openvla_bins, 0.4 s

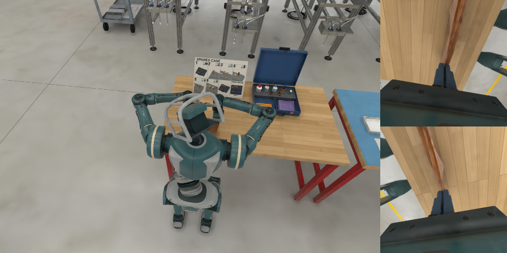R 177 -34 1490, 0 62 78, 16 -77 61, 3. L -13 -59 1507, 0 62 79, -16 78 -61, 3. Base. Camera 1272, 0 -62 -79

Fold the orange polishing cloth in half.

128 125 119 129 126 126 8 127 127 118 128 126 126 8 128 128 128
